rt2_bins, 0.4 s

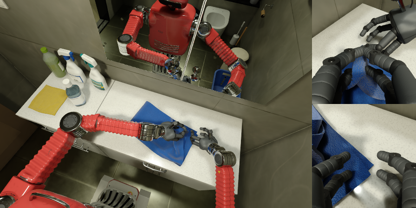R 640 -378 39, 60 47 -64, 59 -81 -5, 43, tips 18 -29 147, 18 29 147, -18 30 147, -18 -30 147. L 591 -284 115, 46 -69 -56, -83 -56 1, 0, tips 19 4 147, 18 -6 148, -18 -8 147, -18 8 148. Camera 257 -206 922, 48 11 -87, 32 -95 5

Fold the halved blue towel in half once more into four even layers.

0 128 128 122 128 128 127 172 128 129 128 128 126 128 128 127 128 128 130 128 128 128 128 128 128 128 255 128 128 128 128 128 128 128 128 128 128 128 128
